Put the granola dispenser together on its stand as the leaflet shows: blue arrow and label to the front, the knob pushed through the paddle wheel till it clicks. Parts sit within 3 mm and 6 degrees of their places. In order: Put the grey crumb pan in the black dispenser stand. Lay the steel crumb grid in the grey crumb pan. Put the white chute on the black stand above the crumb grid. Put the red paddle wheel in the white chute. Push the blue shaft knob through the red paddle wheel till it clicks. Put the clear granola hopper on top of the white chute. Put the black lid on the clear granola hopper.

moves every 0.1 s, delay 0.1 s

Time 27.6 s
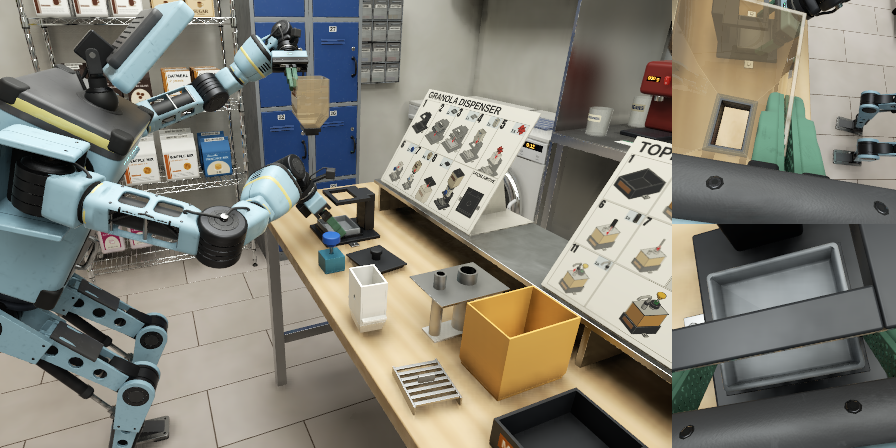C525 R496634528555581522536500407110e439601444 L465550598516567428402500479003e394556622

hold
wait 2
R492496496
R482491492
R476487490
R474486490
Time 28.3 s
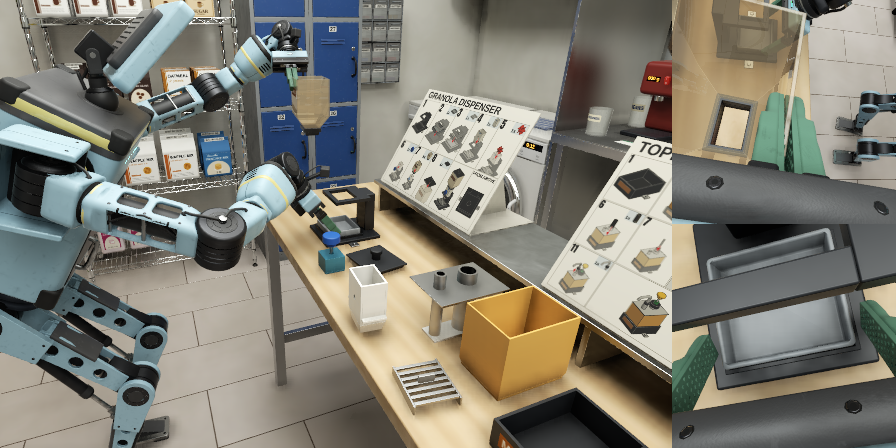C525 R490631525555581521536500407110e439601440 L465550598516567428402500479003e394556622

R473486490
R474487490
R477487489
R482486486500500500460
R488480478500500499460
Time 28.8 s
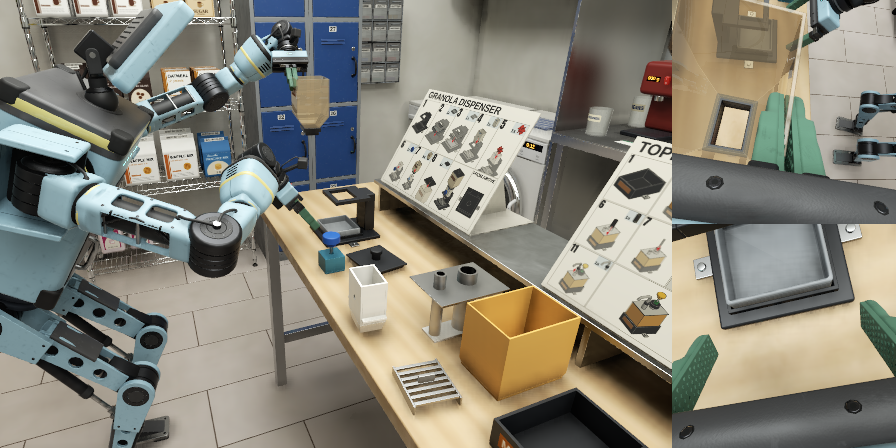C525 R477624519555580522536500407106e439600433 L465550598516567428402500479003e394556622

R493474467500501498460
R498472456501502497460
R503474448501502497460e489487451
R508478442501501497473e483486445
R512481441501501497500e478488446
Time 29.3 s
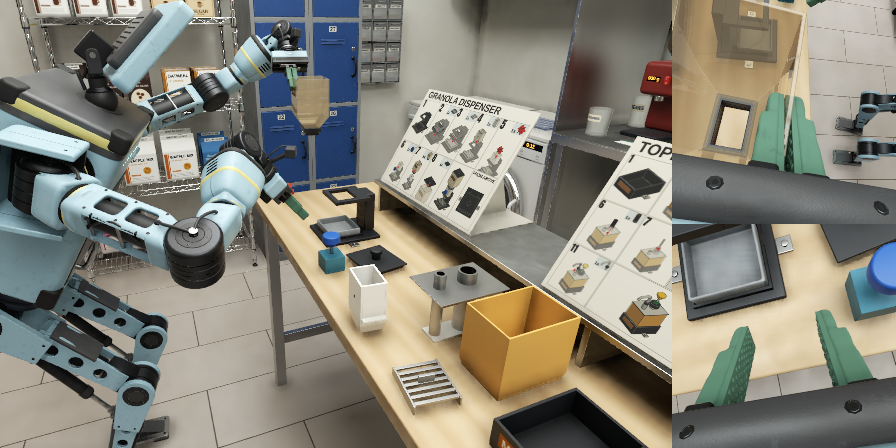C525 R477610495560577522534500406036e434593411 L465550598516567428402500479003e394556622

R515485441501502497500e474489449
R516488441501502497500
R517489440501501497500
R518491441501501497500
R520493440501502497500
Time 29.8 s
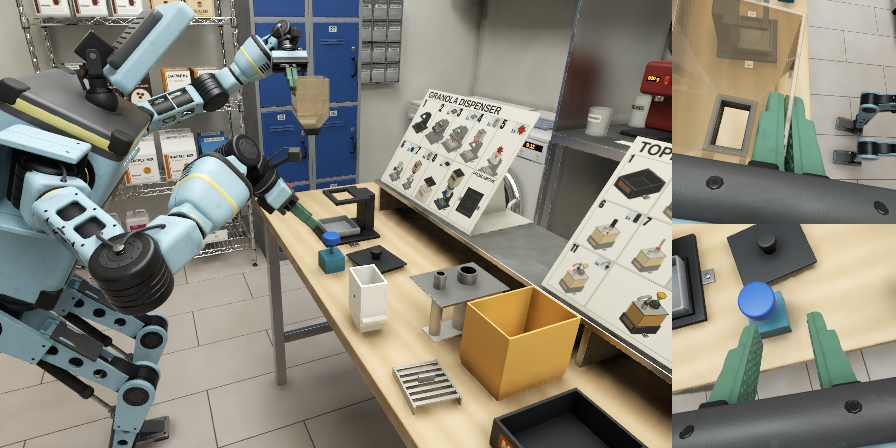C525 R485604463565573522532500405036e417588385 L465549598516567428402500479003e395556622

R520494440501502497500
R521495441501502497500
R522497441501502497500
R522499442501501496500
R522500441501501496500e477487486
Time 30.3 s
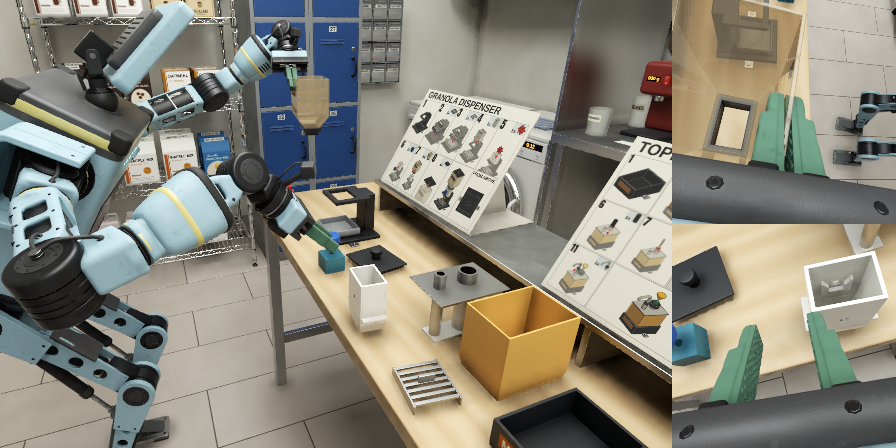C525 R497602431569569521529500404036e400582372 L465550598516567428402500479003e395556622

R523501441500502497500e483488490
R524503442501502497500e488495494
R525508443501502496500e494500497
R525512444501502496500e500503500
R526516446500502496500e506506503
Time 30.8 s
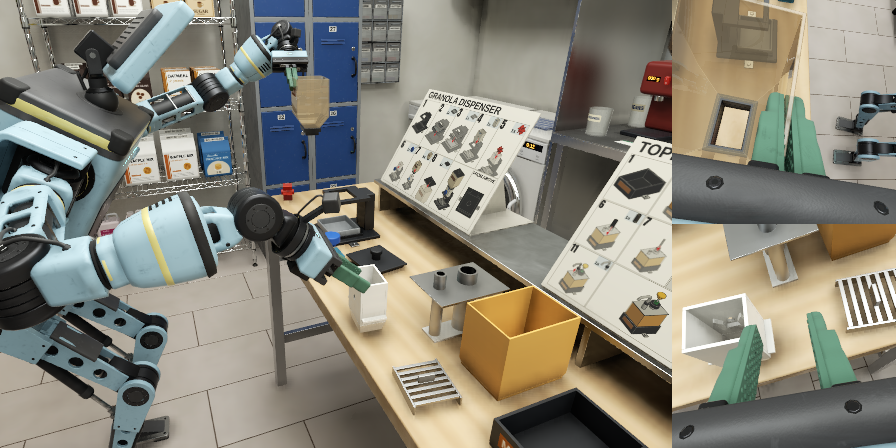C525 R510605400574564520526501403036e395580369 L465550598516567428402500479003e394556622

R527522450500502497500e510508506
R526528461501501497500e514512509
R524531472501501497500e516515511
R519532484e516516512
R516528494500501499500e516515512
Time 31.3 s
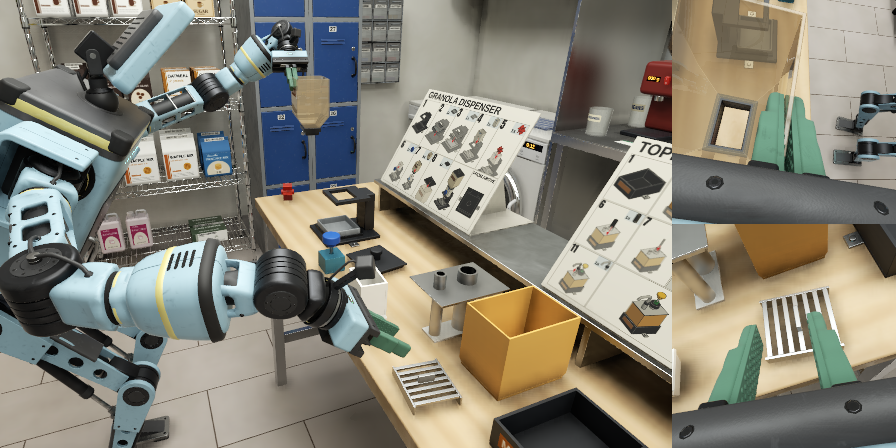C525 R522619381577560520524501403036e403587374 L465550598516567428402500479003e395556622

R514523501e514513512
R511519503
R506511502
R502504501
hold
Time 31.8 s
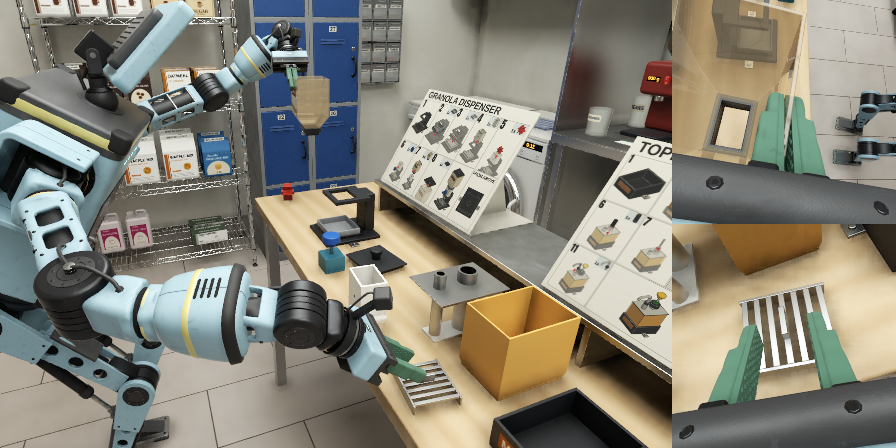C525 R527627381578560519524500403036e407591378 L465550598516567428402500479003e395556622

hold
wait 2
R505506502499500500500
R510512505
R511516505
R509515502
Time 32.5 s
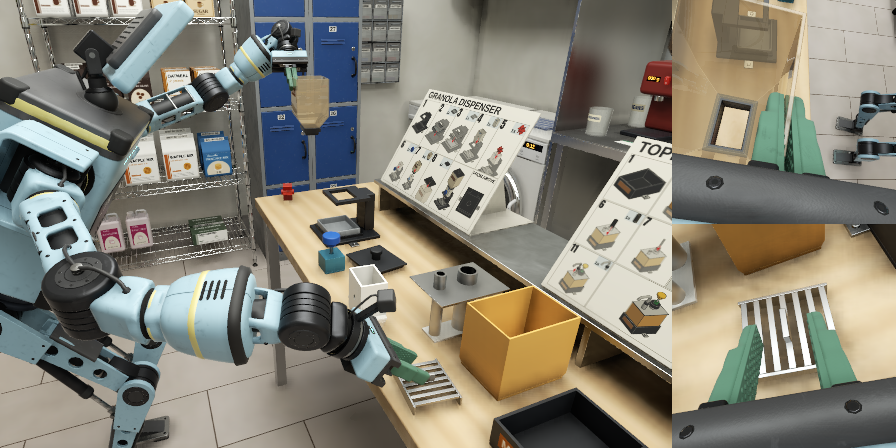C525 R530631383578560519524500403036e411593382 L465550598516567428402500479003e394556622

R505510501
hold
R500500500
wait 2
R500500500500500500464
hold
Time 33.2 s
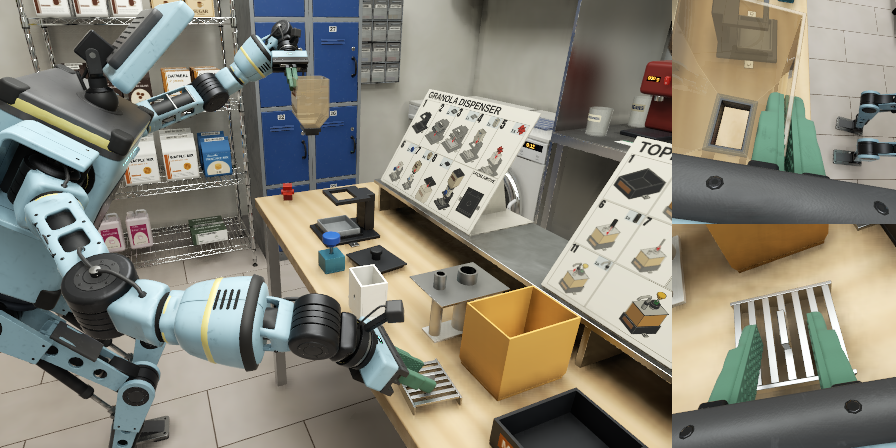C525 R532634383578560519524500403036e413595384 L465550598516567428402500479003e394556622

hold
hold
hold
hold
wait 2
R500489500
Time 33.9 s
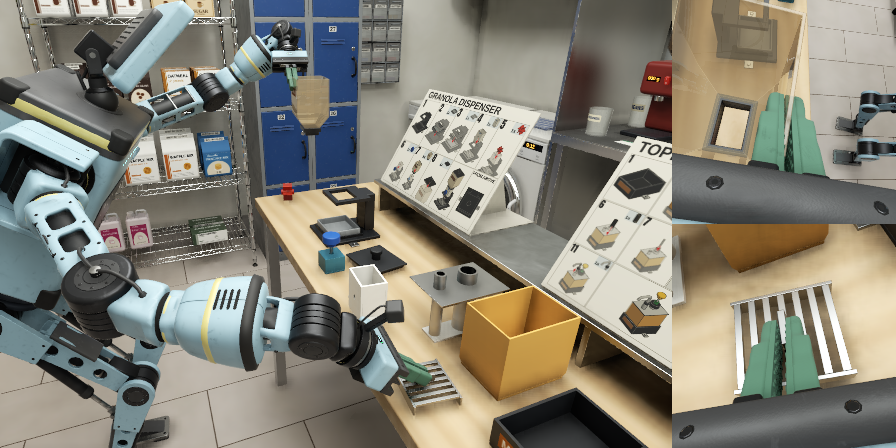C525 R532634383578560519524500403005e413595384 L465550598516567428402500479003e394556622

R500477500
R498465498
R496459496500499500500
R493451494
R491447497500499500500
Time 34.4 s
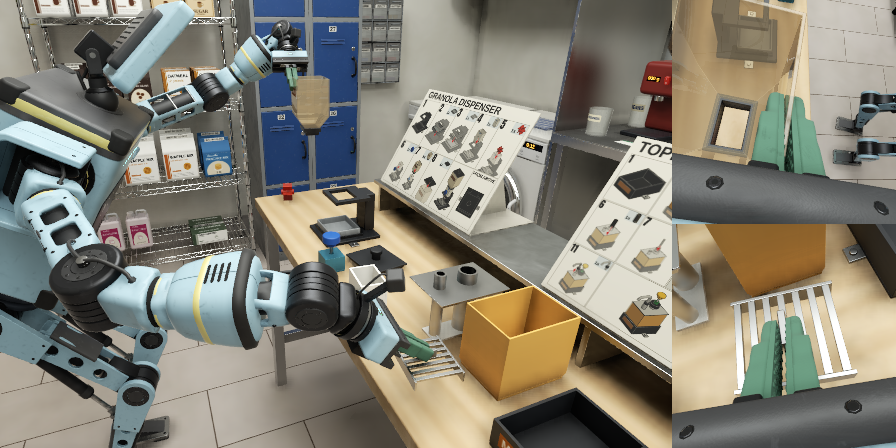C525 R530616382577560519525500403005e411588380 L465550598516567428402500479003e394556622

R486451506500498500500
R480457518
R474464530
R470470540500498500500
R469478547
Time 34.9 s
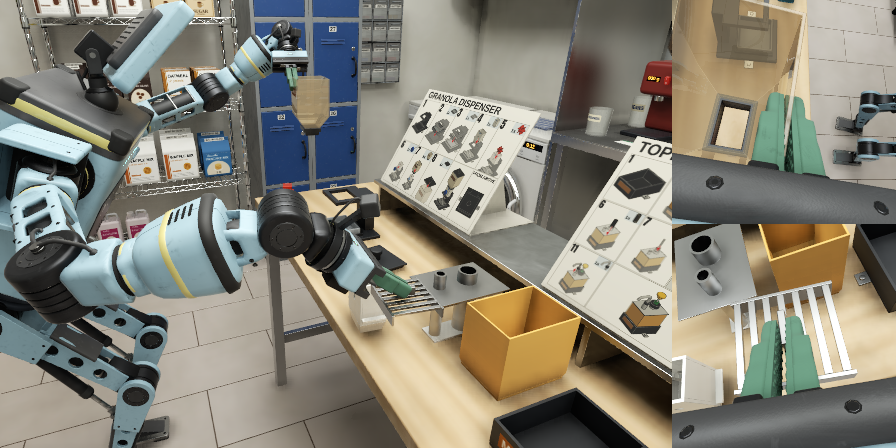C525 R519594393577561521527499404005e402580373 L465550598516567428402500479003e394556622

R468484551501498500500
R468490553501498500500
R469493554
R470496554500498500500
R470499555
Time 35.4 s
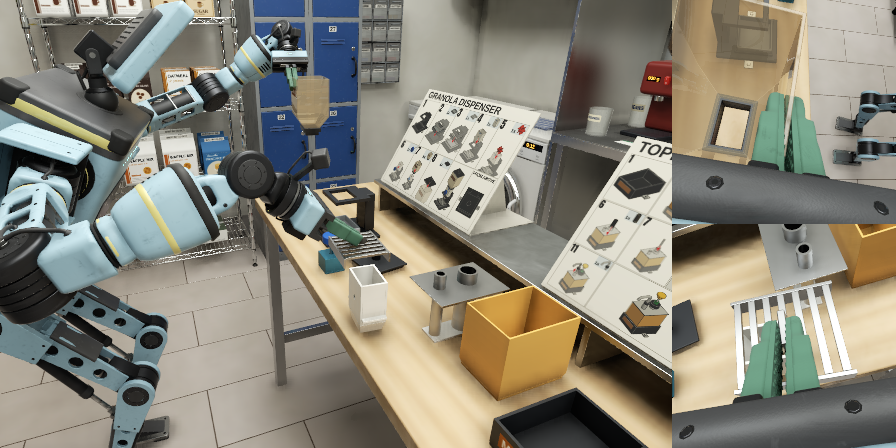C525 R502588421577560522529499404005e397578370 L465550598516567428402500479003e394556622

R472503555500498500500e509502505
R473506556e515504508
R473507557501498501500e521507513
R474508556e525510516
R475509556500498500500e529511521
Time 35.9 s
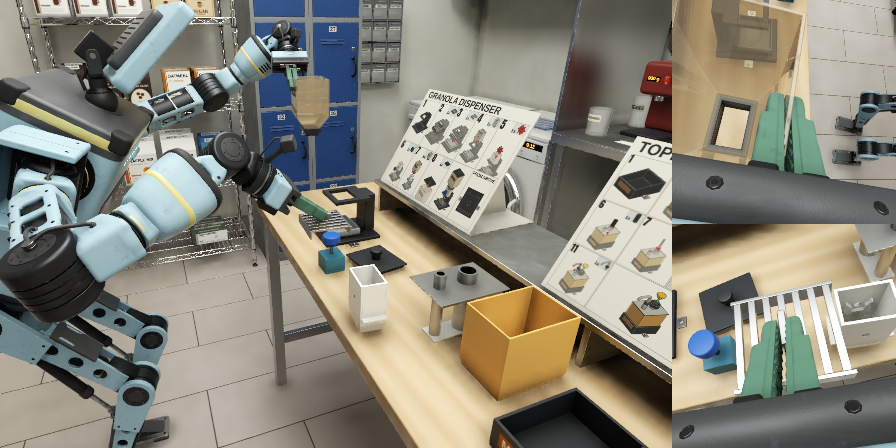C525 R488591451576561525531500405005e406581376 L465549598516567428402500479003e394556622

R476513555e532514526
R478515556500499500500e535515532
R480518556500498500500
R482519555
R482520554
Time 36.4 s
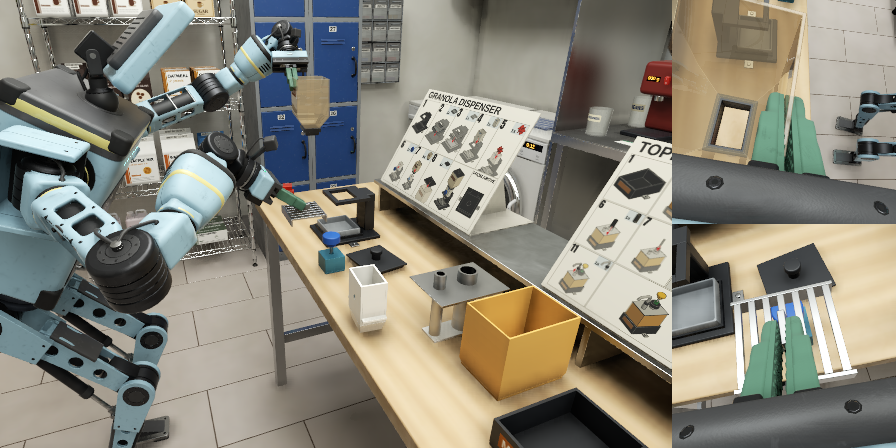C525 R476600481575560526534499406005e424590394 L465550598516567428402500479003e395556622

R485523554500499500500e527518547
R489528553500498500500e521519547
R493531551e516521546
R495532548501499501500e511521544
R499526541501499500500e507516536
